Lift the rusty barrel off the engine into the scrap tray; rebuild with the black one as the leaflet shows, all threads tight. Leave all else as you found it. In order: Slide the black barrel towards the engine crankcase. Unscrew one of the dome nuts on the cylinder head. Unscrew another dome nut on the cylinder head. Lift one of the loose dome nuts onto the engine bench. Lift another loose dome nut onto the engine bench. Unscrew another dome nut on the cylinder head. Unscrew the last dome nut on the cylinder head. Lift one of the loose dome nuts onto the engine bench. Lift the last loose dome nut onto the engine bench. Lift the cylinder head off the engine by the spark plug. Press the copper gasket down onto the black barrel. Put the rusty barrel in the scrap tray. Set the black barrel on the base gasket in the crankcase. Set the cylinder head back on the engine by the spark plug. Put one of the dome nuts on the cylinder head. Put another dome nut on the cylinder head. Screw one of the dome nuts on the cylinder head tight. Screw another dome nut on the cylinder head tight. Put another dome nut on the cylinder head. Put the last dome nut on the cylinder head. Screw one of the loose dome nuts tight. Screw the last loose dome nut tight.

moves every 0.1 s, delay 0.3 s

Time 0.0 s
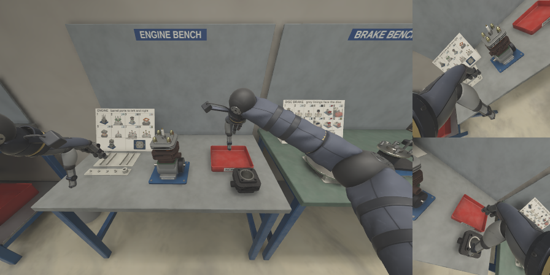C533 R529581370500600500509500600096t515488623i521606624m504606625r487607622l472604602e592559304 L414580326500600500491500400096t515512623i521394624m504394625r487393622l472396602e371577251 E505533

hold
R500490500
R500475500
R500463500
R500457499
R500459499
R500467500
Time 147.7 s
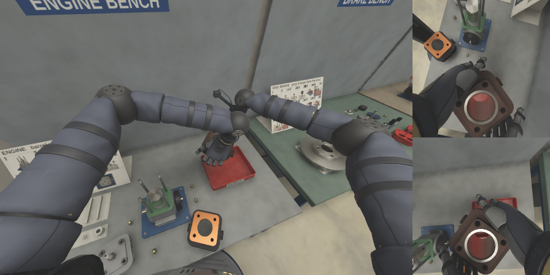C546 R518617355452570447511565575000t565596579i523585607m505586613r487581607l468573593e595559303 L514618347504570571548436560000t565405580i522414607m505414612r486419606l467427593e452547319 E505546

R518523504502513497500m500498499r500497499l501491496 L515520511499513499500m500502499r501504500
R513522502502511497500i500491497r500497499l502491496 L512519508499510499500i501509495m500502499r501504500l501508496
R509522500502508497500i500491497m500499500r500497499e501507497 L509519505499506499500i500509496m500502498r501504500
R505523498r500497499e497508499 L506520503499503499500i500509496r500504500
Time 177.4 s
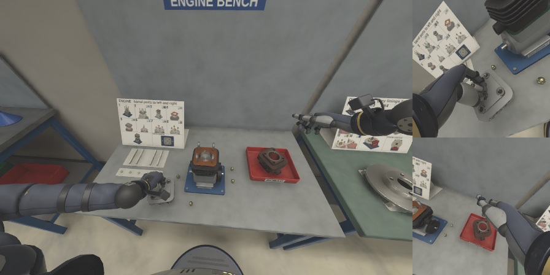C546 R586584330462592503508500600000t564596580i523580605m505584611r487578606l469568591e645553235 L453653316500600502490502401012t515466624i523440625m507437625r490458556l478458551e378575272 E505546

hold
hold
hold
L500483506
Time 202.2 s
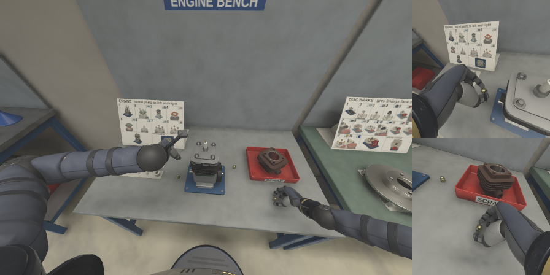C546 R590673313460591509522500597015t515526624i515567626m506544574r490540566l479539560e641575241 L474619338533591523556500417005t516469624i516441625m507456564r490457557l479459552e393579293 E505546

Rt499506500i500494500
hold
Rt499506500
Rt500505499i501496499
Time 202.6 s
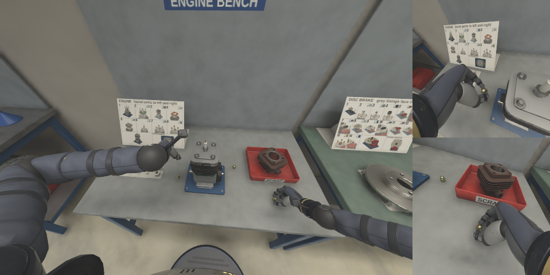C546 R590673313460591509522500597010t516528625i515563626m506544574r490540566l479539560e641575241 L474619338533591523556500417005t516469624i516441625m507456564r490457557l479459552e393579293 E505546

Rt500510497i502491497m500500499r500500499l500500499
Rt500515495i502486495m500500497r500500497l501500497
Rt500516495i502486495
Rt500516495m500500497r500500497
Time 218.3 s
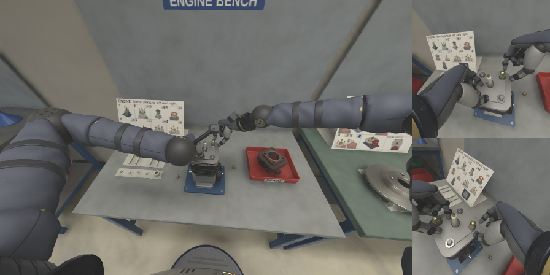C546 R518610351463591482457500590013t515527624i515566626m507543575r490540566l479540559e607537296 L499610336536591518543500410013t515473625i515433626m506456574r490460566l479461560e413557312 E505546

hold
R490500506 L490499506
R481499509 L481499509
R477500499 L476500500e478495487
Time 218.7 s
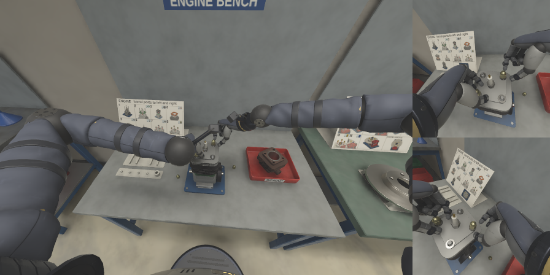C546 R517610351463591483457500590013t515527624i515567626m507543575r490540566l479540559e607537296 L499610336537591518543500410013t515473625i515433626m506456574r490460566l479461560e413557312 E505546

R477500487e484487506 L477501488t498498499
R488500479t508507500e495486499 L489500480t494493498
R503499480t506508499i500500499e509491492 L503500480t496492498
R521500490t501502500e518497488 L521501490t499498499
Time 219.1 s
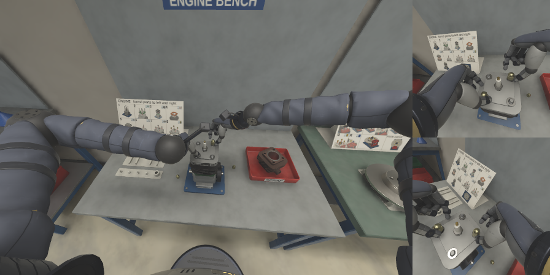C546 R511610352463591482457500590020t509520625i515567626m507543575r490540566l479540559e602536299 L492610336537591518543500410020t520480626i515433626m506456574r490460566l479461560e406556309 E505546

R531500503 L531500503t501500500
R524501514 L523500514
R511502520i500493499 L510500519
R491499517 L492500517
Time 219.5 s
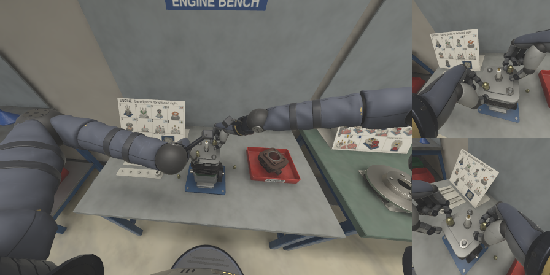C546 R515610346463591483456499590014t516528624i515570626m507543575r490540566l479540559e606532296 L496610331537591518544500410014t514472624i514430626m506456574r490460566l479461560e411557311 E505546

R477499511i500499500 L477500511
R472500499e477490511 L472500498
R476500486e481484506 L476500486
R488500477t509506500e499495499 L489500480t493494499
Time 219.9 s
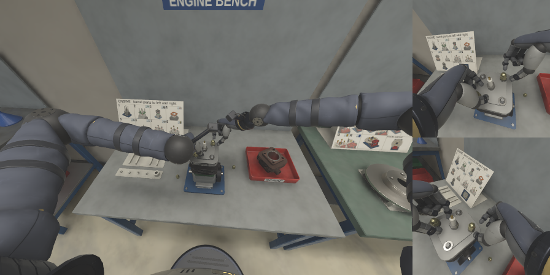C546 R515610353463591482457500590013t515527625i515567625m507543575r490540566l479540559e605536297 L497610338536591518543500410013t515473624i515433626m506456574r490460566l479461560e411557312 E505546

R503499479t508508499e516504492 L503500480t494492499
R520500491t502502499e521503488 L520500490t498498500
R531501504t499500500 L531500503t501500500
R524501514 L523500514t501501500e521498510
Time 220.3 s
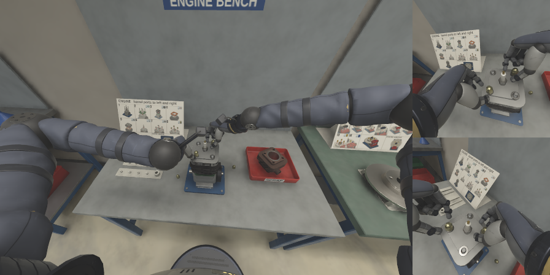C546 R510610347463591483456500590014t515526625i515567625m507543575r490540566l479540559e601533299 L491610332537591518544500410014t515474624i515433626m506456574r490460566l479461560e405557308 E505546

R511501520 L510500519e506494503
R491499517i500497500e489506509 L492499517
R477499510i500499500e480498513 L477500511
R472499499 L472500499
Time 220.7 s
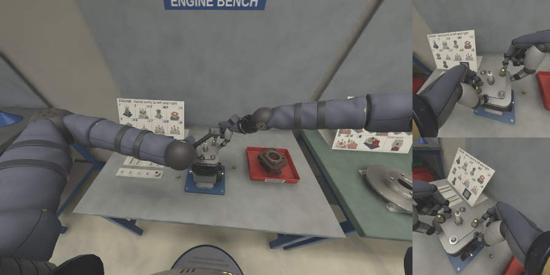C546 R518611350463591483457500590013t515527624i515568625m507543575r490540566l479540559e607535295 L499611334536591518544500410014t515473624i515432626m506456574r490460566l479461560e413558312 E505546

R476501487t502501500 L476501486
R488500478t510505500 L489500480t493493499
R503499479t510508499 L503500480t495491499
R520500490t502503500e522505488 L520501490t499497500
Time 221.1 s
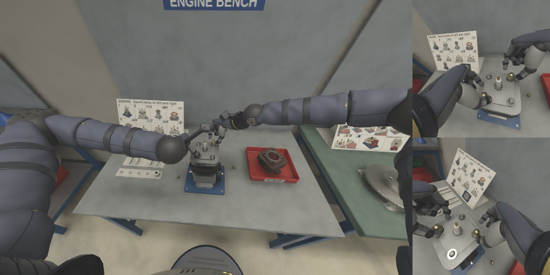C546 R511611352464591482457500590019t506521624i515567625m507543575r490540566l479540559e601535299 L492611336537591518543500410021t520481626i515433626m506456574r490460566l479461560e406556309 E505546

R531501503t499500500e523511488 L530500503t501500500
R524501514e513511494 L524500514
R511502520e500511503 L511500519
R491500517e489505509 L491499517
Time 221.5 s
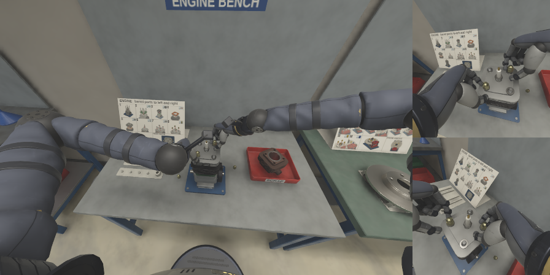C546 R515610346463591483457499590014t517528624i515570626m507543575r490540566l479540559e606533297 L496611331537591518544500410014t514472625i514430626m506456574r490460566l479461560e411558311 E505546

R477499511 L476499511
R472499498 L472500498
R476500486 L476500486
R489500478t509506500 L489500480t492493499
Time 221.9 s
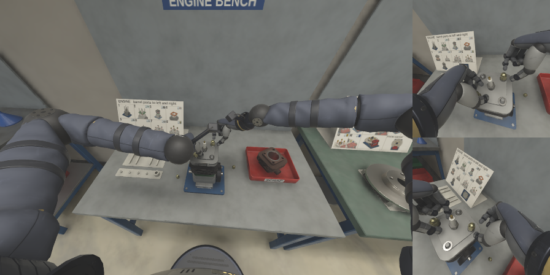C546 R515611353463591482456500590013t515527624i515567625m507543575r490540566l479540559e605537297 L496611338536592518543500410013t515473624i515433626m506456574r490460566l479461560e411557312 E505546

R503500479t509509500 L503500480t494491498e509500506
R519500491t502503500 L520501490t499497499e526499515
R530501504 L531500503t501500500
R524501514t499499500 L524500514
